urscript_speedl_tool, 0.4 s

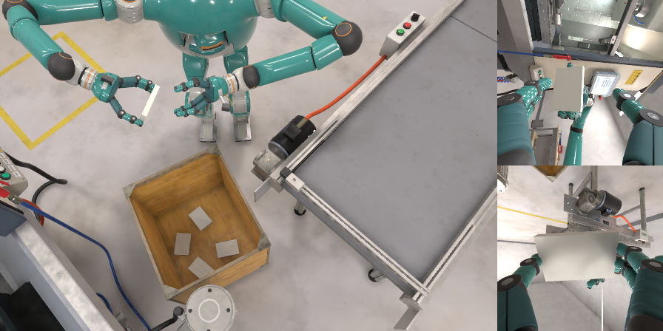R -326 876 592, 85 48 -21, 20 7 98, 104, tips 0 -64 146, 12 57 147, -12 57 147. L -224 868 597, -87 -16 -47, 17 -98 2, 98, tips 0 58 145, 12 -49 147, -12 -67 147. Camera 1861, -3 91 41, 100 3 0

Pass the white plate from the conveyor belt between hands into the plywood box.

speedl(in_tool([0.125, -0.031, 0.107, -0.30, 0.51, -0.42]), a=5) # right
rq_move(75) # right
set_thumb([0.000, 0.000, 0.000]) # right
set_index([0.000, 0.000, 0.000]) # right
set_middle([0.000, 0.000, 0.000]) # right
speedl(in_tool([-0.031, 0.017, -0.039, 0.60, 0.06, 0.39]), a=5) # left
rq_move(52) # left
set_thumb([0.000, 0.000, 0.000]) # left
set_index([0.000, -0.002, 0.001]) # left
set_middle([0.000, 0.021, 0.001]) # left
